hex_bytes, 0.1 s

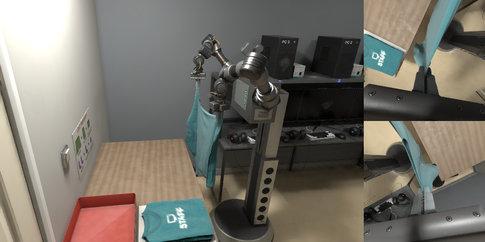R 132 483 1786, 2 100 -2, -99 2 13, 3. L 228 547 1303, 3 100 1, 91 -3 40, 3. Base. Camera 1025, 1 39 92, 100 -2 0

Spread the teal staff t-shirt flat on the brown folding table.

7E67C48508677D4819FFF7EB85181B77F7DF801FFF800800800
